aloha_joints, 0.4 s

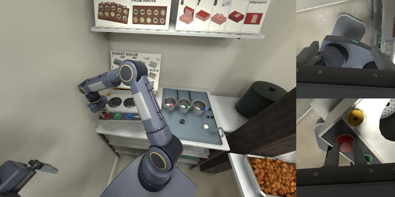R joints -1 47 13 79 -29 74 20, 512 -151 163, -20 -2 -98, 10 -100 0, 27. L joints -42 -12 -4 113 -16 91 60, 251 158 383, 0 0 -100, 34 -94 0, 110. Torso joints 595. Base. Head -47 48. Camera 26 -57 767, 45 -49 -74, -73 -68 0
[-0.731, -0.204, -0.063, 1.980, -0.286, 1.585, 1.043, 1.00, -0.016, 0.823, 0.229, 1.370, -0.502, 1.294, 0.357, 0.24, 0.595, 0.000, 0.000, 0.000, -0.819, 0.839]

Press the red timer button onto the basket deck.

[-0.731, -0.204, -0.063, 1.980, -0.286, 1.585, 1.043, 1.00, -0.017, 0.822, 0.229, 1.371, -0.502, 1.294, 0.357, 0.35, 0.595, 0.000, 0.000, 0.000, -0.819, 0.839]
